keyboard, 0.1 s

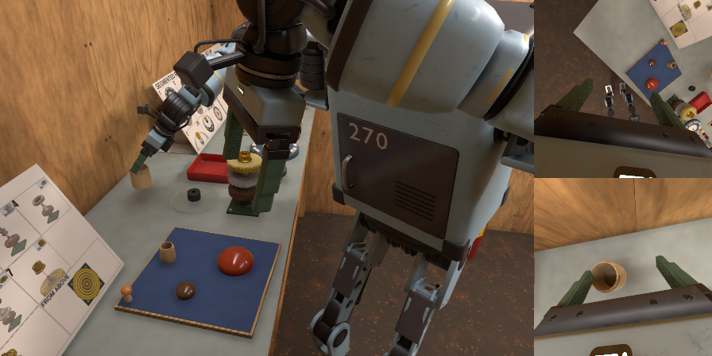R -375 526 1039, -60 80 2, 10 5 99, 110. L -24 222 405, -18 98 7, -38 -14 91, 100. Base. Camera 638, 0 49 87, 100 -1 0

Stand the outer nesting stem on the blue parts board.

R> d3 r4 s24 q4 j1 L> a2 f11 w2 e3 j2
